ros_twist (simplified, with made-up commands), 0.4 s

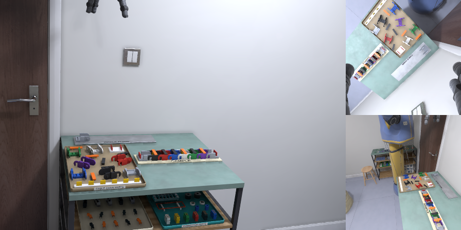R 632 -289 652, 0 0 -100, 0 100 0, 152, tips 0 -92 177, 15 90 178, -15 90 178. Base. Camera -619 -1372 717, 83 48 -29, 52 -85 10

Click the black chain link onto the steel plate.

twist: {linear: {x: -0.067, y: -0.086, z: -0.090}, angular: {x: 0.00, y: 0.01, z: -0.21}}
gripper: {position: 0.133}
thumb: {thumb_x: 0.000, thumb_y: 0.036, thumb_z: -0.001}
index: {index_x: 0.000, index_y: -0.036, index_z: 0.000}
middle: {middle_x: 0.000, middle_y: -0.036, middle_z: 0.000}
cmd_vel: {linear: {x: 0.000, y: -0.001}, angular: {z: -0.003}}
